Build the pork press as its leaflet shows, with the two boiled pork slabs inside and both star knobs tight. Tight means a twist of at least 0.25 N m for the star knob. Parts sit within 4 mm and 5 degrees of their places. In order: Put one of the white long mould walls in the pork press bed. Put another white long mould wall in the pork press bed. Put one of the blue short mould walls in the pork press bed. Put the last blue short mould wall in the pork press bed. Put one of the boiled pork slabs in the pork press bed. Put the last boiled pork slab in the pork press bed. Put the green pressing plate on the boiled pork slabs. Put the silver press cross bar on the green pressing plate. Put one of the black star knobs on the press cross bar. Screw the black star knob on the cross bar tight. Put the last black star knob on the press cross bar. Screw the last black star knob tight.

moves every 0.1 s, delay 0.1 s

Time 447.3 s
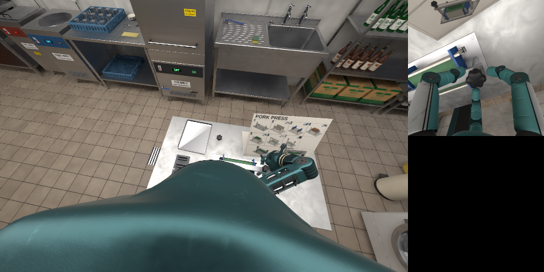C561 R584679299500600500545500411048t500468652i528516652m472516652e533638258

Rt500502500i498499500m502499500
Rt500505500i496498500m503498500
hold
Rt500505500i496498500m503498500
Rt500505500i496498500m503498500
Rt500505500i496498500m503498500
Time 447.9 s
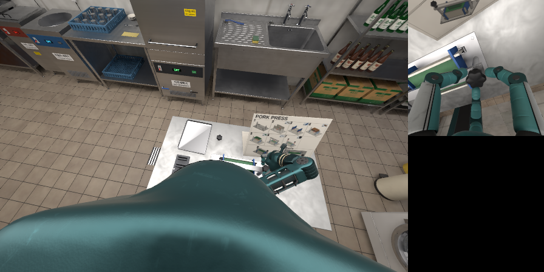C561 R584679299499600500544500410039t500473652i524514652m475514652e533638258

R500500499500503500500t500499500i496498500m503498500
R500500499500517500500t500502499i497498499
R500501499500532500500t500507497i493496497m507496497
R500500500500541500500t500510497i491495496m509494496
R500500500500543499500t500510497i491495496m510494496
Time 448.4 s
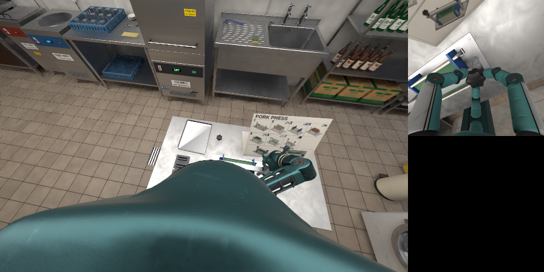C561 R584679298499600500516500401032t500476652i521512652m478513652e527640256

R500499500500543499500t500508497i493496497m507495497
R500499500500543499500t500506497i494496497m506496497
R500500500500543500500i495497498m505496498
R500499500500541500500
R500499500500527499500t500506498i494496497m506496497
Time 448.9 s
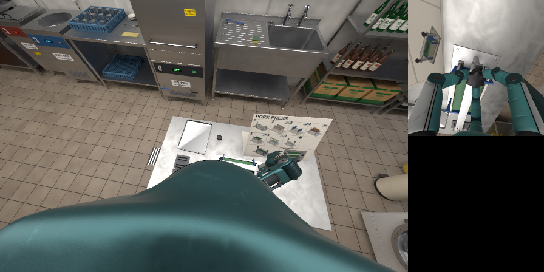C561 R584679298499600500444500417031t500477652i520512652m478513652e519642254

Ri495496497m505496497
hold
R500499500
Ri494496497m507495497
Rt500505498i495496498m505496498
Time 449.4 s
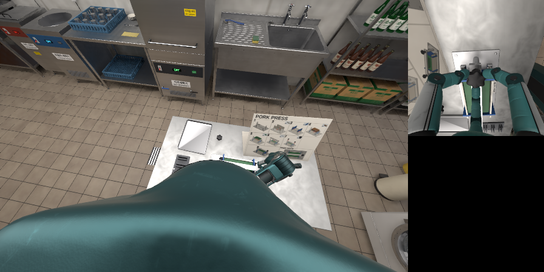C561 R584679298500600500431500427032t500477652i521512651m478513651e517643254

hold
R499498500
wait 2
Rt500505498i495497498m504496498
Rt500502499i498499499m501499499
Rt500499500i501500500m499500500
Rt500499500i501501500m499501500
Rt500498500i502501500m498501500
Rt500497500i502501500m498501500
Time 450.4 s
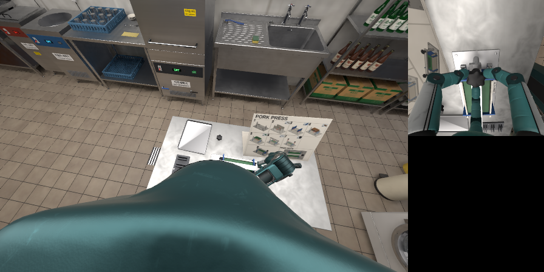C561 R584679298500600500431500427035t500475652i522513652m477513651e517643254

Rt500494500i504503500m495503500
Rt500494500i505503500m496502500
Rm497502501
hold
R500500500500497501500i501501501
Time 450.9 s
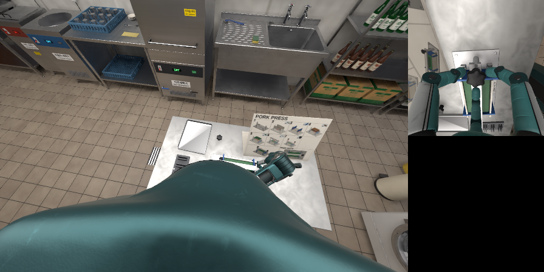C561 R584679298500600500431500427047t500468652i527516652m472516652e517643254

R500500500500478501500
R500500499500457500500
R500500499500444500500
R501500500500442500500
R501500501501442500500
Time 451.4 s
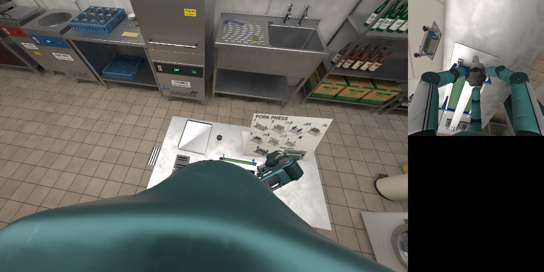C561 R584679298500600499484499401048t500468652i528516653m472516652e525641256

R500500501501446501500
R500499500500465501500
R500499500500486501500
R500500500500498500500
hold
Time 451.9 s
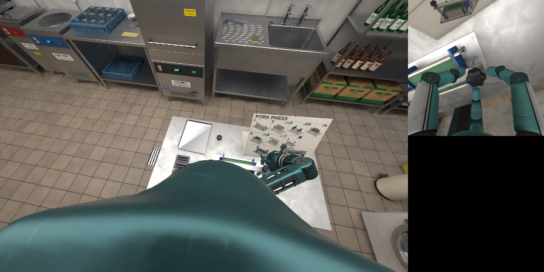C561 R583679298499600500545500411048t500468652i528516653m472516652e532638258

hold
hold
hold
R500501500
R500501500
hold
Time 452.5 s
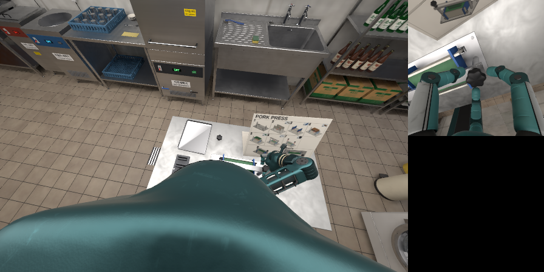C561 R584679298500600500544500410048t500468652i528516653m472516652e532638258

hold
R501500500t500502500i497498500m502499500
Rt500504500i495497500m504498500
hold
Rt500504500i495497499m504498500
Rt500504500i495497499m504498500
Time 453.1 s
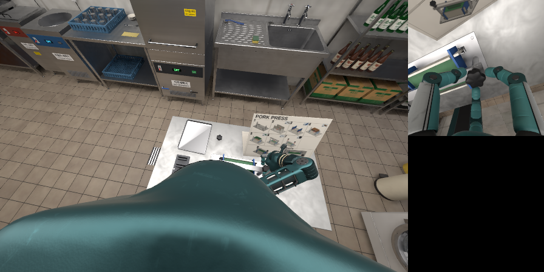C561 R584679298500600500544500410040t500471652i524514653m475514652e533638258

Rt500504500i495497500m504498500
Rt500504500m504498500
Rt500502499i497498498m503498498
Rt500505498i493496496m508495496
Rt500509496i488493494m513493494
R499500500500502500500
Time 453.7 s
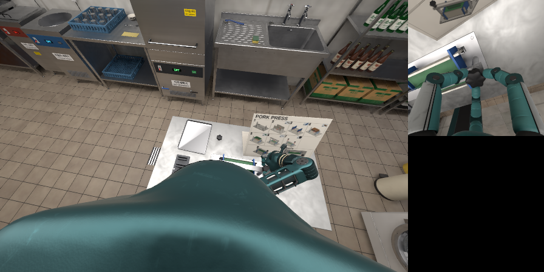C561 R584679298500600500544500410033t500475652i520512652m478513652e533638258

R500499500500517500500
R500499500500532500500
R499499500500541500500
R499499500500543500500
R499499500500544500500
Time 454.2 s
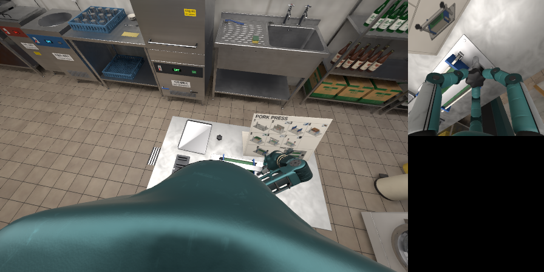C561 R584679298499600500493500400032t500475652i520512652m479512652e525641255

R500499500500544499500
R499499501499543499500
R499499501500540499500
R500499501500526499500
hold
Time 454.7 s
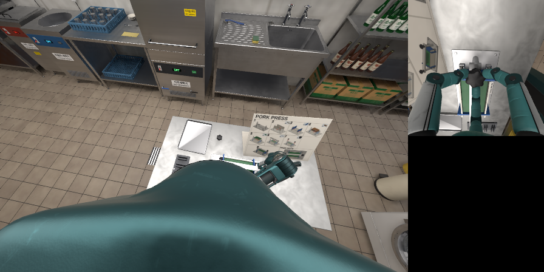C561 R584679298500600500432500426032t500475652i520512652m479512652e518643254

R500499501500502500500
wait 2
Rt500506498i492495496m508495497
Rt500502499i497498499m503498499
Rt500499500i501500500m499500500
R500499501m499501500
Rt500498500i501501500m498501500
Rt500497500i501501500m498501500
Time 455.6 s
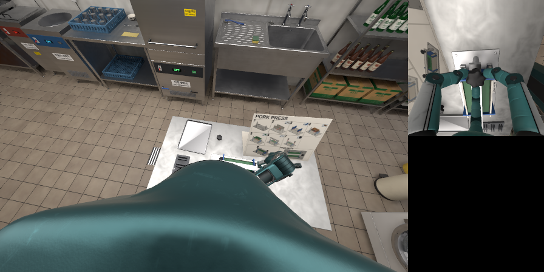C561 R584679299500600500431500428036t500474652i522513653m477513652e518643254

Rt500495500i505503500m496502500
Ri506504499m496502500
Rt500497501i505503500
Rm498501500
R500500500500496500500t500499500
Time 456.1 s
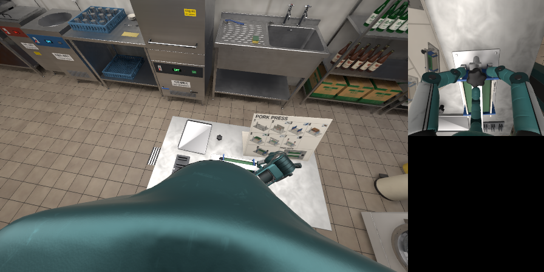C561 R584679299500600500431500428047t500468653i528516652m473516652e518643254

R500500499500477500500t500499500
R500500499500457500500
R500501500500445500500
R501500501500442500500
R501500500500442501500
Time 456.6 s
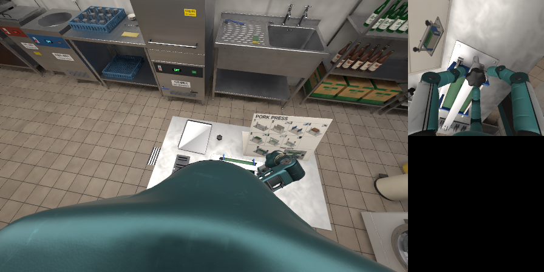C561 R584679299500600499494499400048t500468652i529517653m472516652e525641256

R501499500500446501500
R500499500501465501500
R500499500501485501500
hold
hold
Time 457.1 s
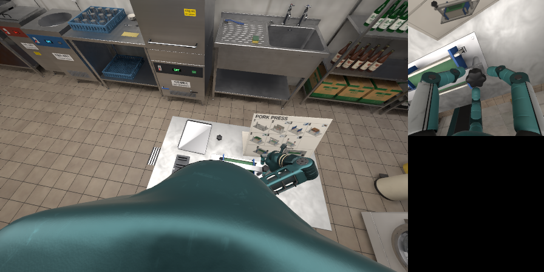C561 R584679298499600500545501411048t500468652i529517653m472516652e533638258

hold
hold
Rt500505500i495497500m504498500
hold
Rt500505500m504498500
Rt500505500i495497500m504498500
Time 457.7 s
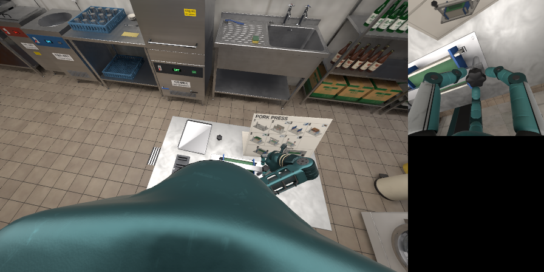C561 R584679298499600500545501411040t500472653i524514653m475514652e533638258

Rt500505500i495497500m504498500
Rt500500499i498499500m502499500
R500501500499509500500t500504498i495497498m505497498
R500501500499525500500t500508497i490495496m510494496
R499500500500538499500t500509497i489494495m511494495
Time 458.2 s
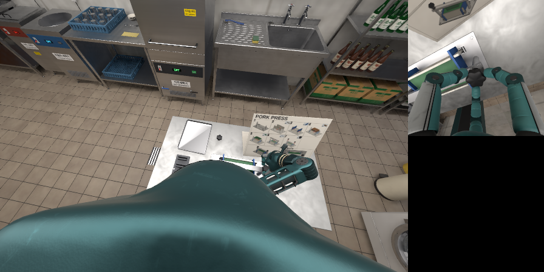C561 R584679298499600499531500405034t500475652i521512652m478513652e531638257

R499500500500543499500t500506498i493496497m508495497
R499500500500544499500
R500500500500544500500t500506497i492495496m508495496
R500500500500543500500t500507497i491495495m509494495
R500500501500543499500t500508497i489494495m511494495
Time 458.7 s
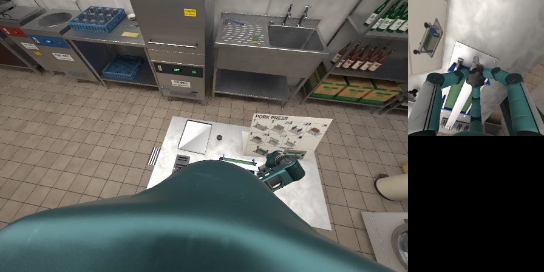C561 R584679298499600500457499410032t500476651i521512652m478512652e521642255

R500499501500534499500t500507498i492495496m509495496
R500499501500518499500t500505499i494496498m507496498
R500499501t500506498i492495497m508495497
Rt500507498i491494496m509494496
Rt500507497i489493495m510493495
